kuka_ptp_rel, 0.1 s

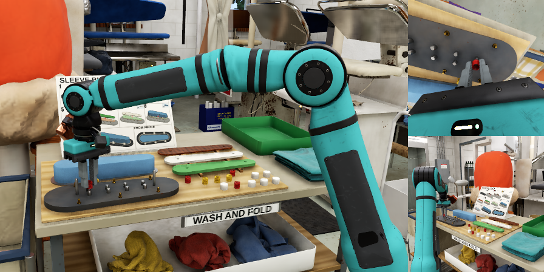R joints -21 18 87 0 75 22, 777 280 64, 0 0 -100, 1 100 0, 17. Base. Camera -37 863 490, 58 -76 -29, -79 -61 4

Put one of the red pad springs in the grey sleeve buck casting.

PTP_REL {A1 -0.06, A2 -0.07, A3 0.18, A4 0.00, A5 -0.11, A6 0.06}
GRIP(9.2)
